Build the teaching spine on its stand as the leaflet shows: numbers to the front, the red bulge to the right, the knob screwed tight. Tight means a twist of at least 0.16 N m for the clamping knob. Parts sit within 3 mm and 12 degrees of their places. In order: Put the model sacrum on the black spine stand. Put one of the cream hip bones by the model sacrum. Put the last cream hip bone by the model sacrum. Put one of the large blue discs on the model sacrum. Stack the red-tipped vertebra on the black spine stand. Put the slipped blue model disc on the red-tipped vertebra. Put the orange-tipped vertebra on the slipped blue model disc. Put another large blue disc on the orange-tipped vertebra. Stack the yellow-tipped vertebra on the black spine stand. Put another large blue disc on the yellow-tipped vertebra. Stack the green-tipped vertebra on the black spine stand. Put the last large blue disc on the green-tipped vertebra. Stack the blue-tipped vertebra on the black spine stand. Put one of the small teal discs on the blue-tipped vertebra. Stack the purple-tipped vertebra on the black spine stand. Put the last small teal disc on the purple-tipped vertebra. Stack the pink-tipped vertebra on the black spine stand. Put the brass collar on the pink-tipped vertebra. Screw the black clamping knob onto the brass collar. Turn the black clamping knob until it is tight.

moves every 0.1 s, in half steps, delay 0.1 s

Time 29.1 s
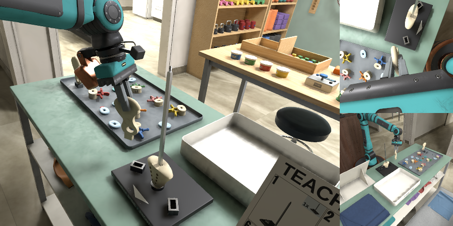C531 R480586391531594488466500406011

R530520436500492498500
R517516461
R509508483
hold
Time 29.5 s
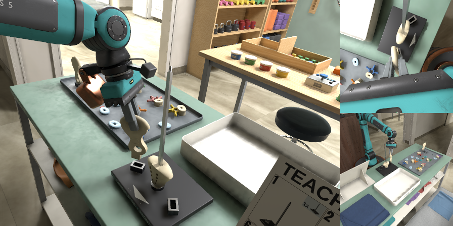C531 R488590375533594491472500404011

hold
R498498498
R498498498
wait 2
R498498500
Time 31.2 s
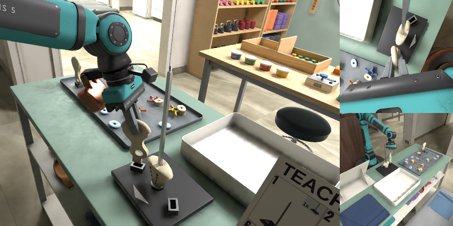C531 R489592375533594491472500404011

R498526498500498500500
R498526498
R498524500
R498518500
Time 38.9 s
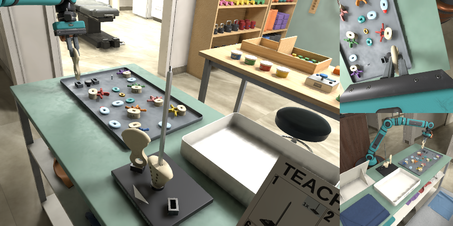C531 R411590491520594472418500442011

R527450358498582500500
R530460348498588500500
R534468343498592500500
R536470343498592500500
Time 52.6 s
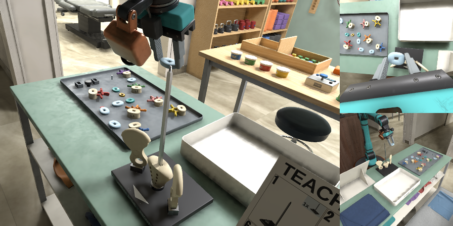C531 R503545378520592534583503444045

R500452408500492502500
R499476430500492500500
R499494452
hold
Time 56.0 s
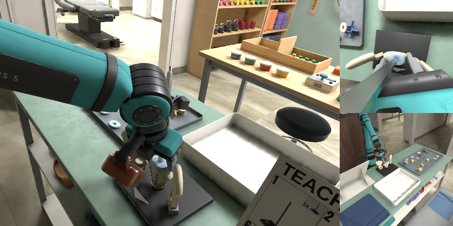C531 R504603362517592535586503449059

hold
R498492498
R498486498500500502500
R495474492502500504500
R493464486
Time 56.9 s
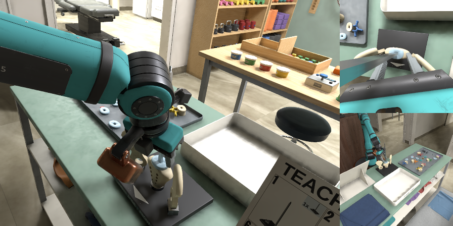C531 R502596357514592537586507449054

R421468457498458502500
R407474488498436500500
R401482522496418500500
R401488553496402498500
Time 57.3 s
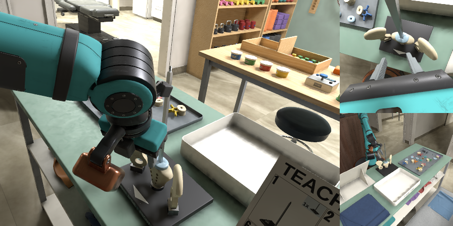C531 R490590349506592539594508467054

R406494570496394500503
R413498580498390500500
R417500582500390500500
R423502583500390500500
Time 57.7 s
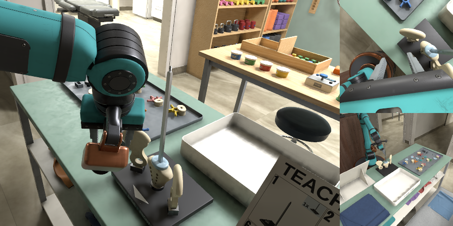C531 R474588360485593533597506525057

R427502585500390500500
R433504585500390500500
R437506586502390500503
R441508584502392500500
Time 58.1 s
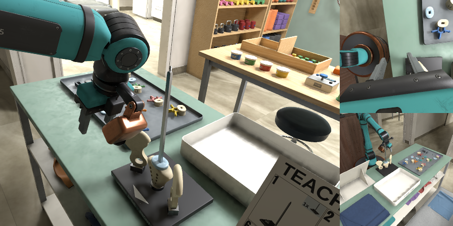C531 R462589374469593517562506579057

R445510586502392500500
R447510586502392502500
R452510587502392502500
R456510587502392502500
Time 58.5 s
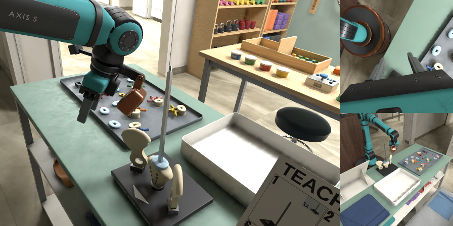C531 R453591388465594496502505600060

R460510587502392502500
R464512587502392502500
R468514588502392504500
R470514588502392504500
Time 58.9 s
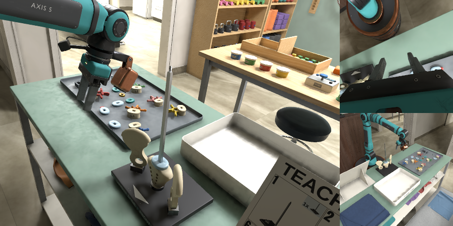C531 R446593403474593476441505580060

R472516590500394504503
R474516592500394502500
R476518592500394502500
R478516594500392502500
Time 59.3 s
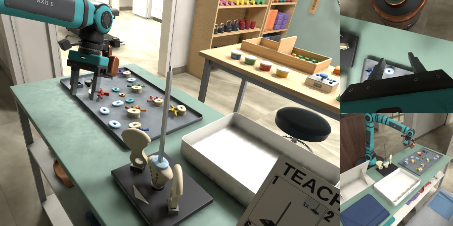C531 R441596419492593464404503528063

R480518593500392502500
R480520595500392502500
R482522597498394500500
R482522599498394500500
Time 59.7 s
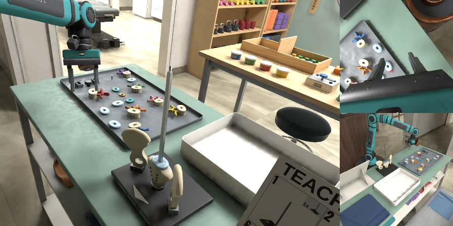C531 R438599436514593466407502464063

R485524601498392500503
R485528601500392500500
R485534601500392500500
R487540601500394500500
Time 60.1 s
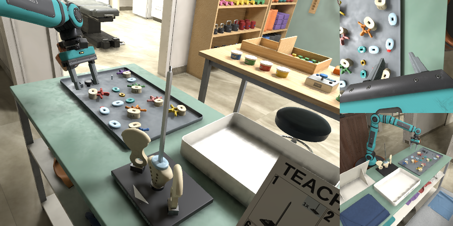C531 R435604454532593480447500415066

R488544593500402498500
R489544579500416498500
R492540559502436498500
R494532538502458500500
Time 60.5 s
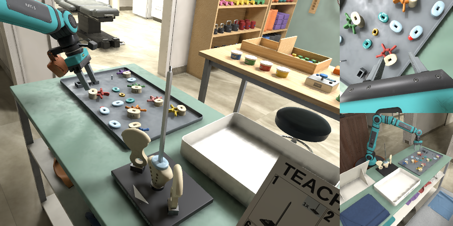C531 R432612470539592501503499400066

R497520520502476500500
hold
hold
hold
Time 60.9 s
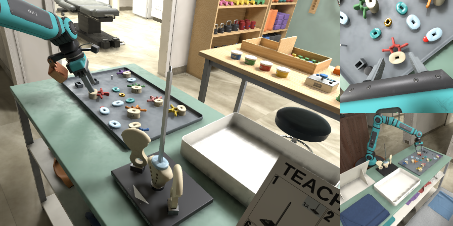C531 R432616476538592509523500403066

hold
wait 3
R502498496
hold
hold
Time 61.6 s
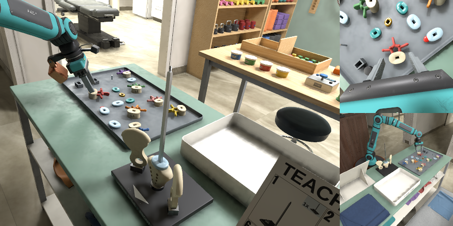C531 R432617476538592509523500403066

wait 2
R500504498500498500500
R502512498500494500500
R502526498500492500500
R502534498
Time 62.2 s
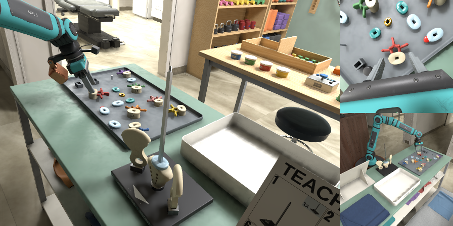C531 R432618476538592509524500403066

R502532498
R502522498
R500510498
hold
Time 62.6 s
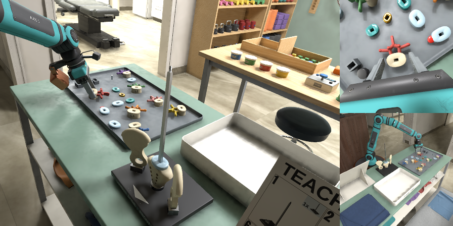C531 R433623476538592510526500404066

hold
R500498498500498500460
R500498498500498500460
R500498496500500500460
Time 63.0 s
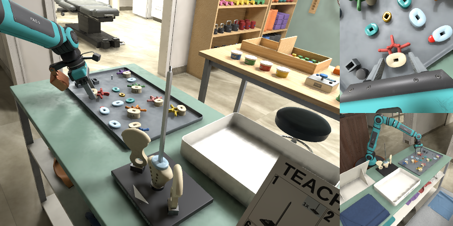C531 R432624476538592510527500404056

R500498496500500500490
R500498498500500500490
R500498498500500500490
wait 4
R500488496
R502478494500506500500
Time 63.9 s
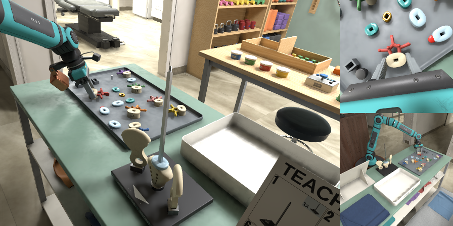C531 R432624476538592510527500404050

R507456486502518500500
R514436473502536500500
R523418456502558500500
R530408440500580500500
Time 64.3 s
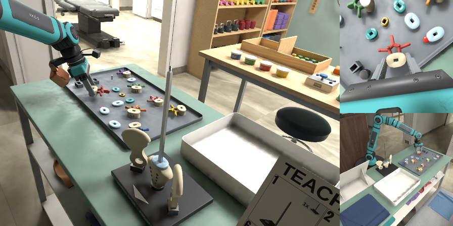C531 R433619474538592507518500402050

R535412428500596500500
R539416421500606500500
R541424419500610500500
R539428419500610500500
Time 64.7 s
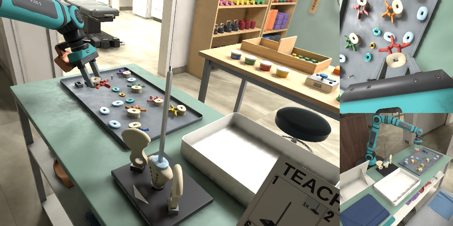C531 R439604463537592488467501406050

R537430419498610500500
R535432422498610498500
R533434424498612498500
R533436424500612498500
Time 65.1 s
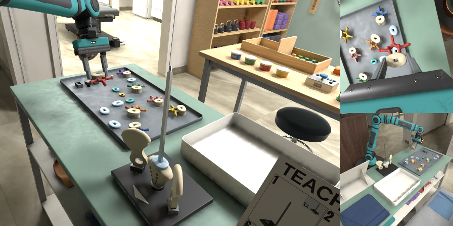C531 R445592450522592469416501445050

R533436426500610500500
R533436426500610500500
R533436428498610500500
R533436430498610500500
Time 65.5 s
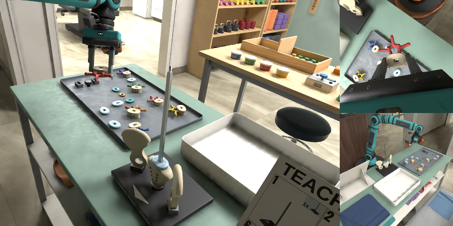C531 R451582437498592462400501508050

R534438432498608500500
R534440436500608500500
R536440436500608498500
R536440436500610498500
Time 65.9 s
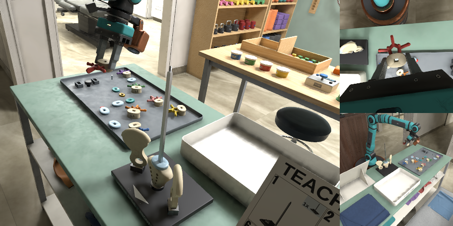C531 R457572426475592471426501568050

R538442437498610500500
R540444439498608500500
R542444439498608500500
R542444439500608498500
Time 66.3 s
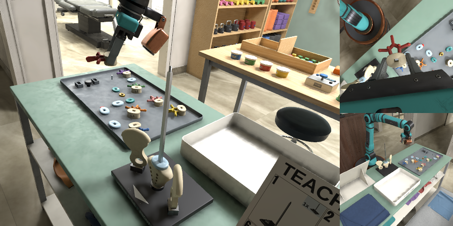C531 R463562415462592492483502599050

R544446437500610498500
R546446439500610500500
R548448437500610500500
R550450437500608500500
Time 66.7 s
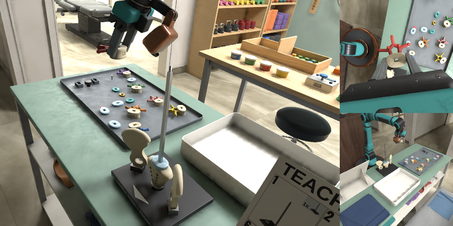C531 R471553405465592516547502588050

R552452434500608500500
R554452432498610500500
R554454430498610500500
R555456428498610498500
